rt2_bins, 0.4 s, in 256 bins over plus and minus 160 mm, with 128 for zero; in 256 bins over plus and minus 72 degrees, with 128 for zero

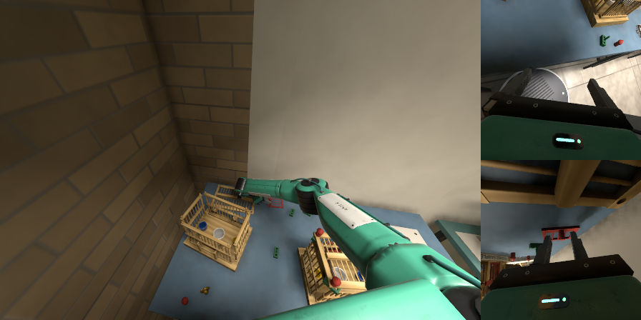R 668 -270 33, 0 -71 -70, 100 -1 1, 36. L 113 15 88, 30 -66 -69, -70 -64 32, 110. Base. Head -10 40. Camera 137 -15 812, 75 -13 -65, -17 -98 0

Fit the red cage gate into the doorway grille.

0 127 119 119 128 128 128 171 128 128 128 128 128 128 0 128 128 128 128 128
